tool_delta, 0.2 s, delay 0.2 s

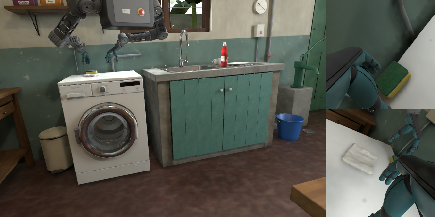R -445 69 1768, -7 100 2, -96 -7 26, 76, tips 15 1 124, 21 92 126, 4 92 125, -12 93 122. L -708 70 1869, 0 100 0, -15 0 -99, 90, tips 15 6 124, 21 -99 125, 4 -99 125, -13 -100 121. Base. Camera 1023, -2 28 96, 100 5 0

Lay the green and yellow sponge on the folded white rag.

R500500500500500500501t500500500i500500500m500500500r500500500 L508456520500499473501t500500500i500500500m500500500r500500500
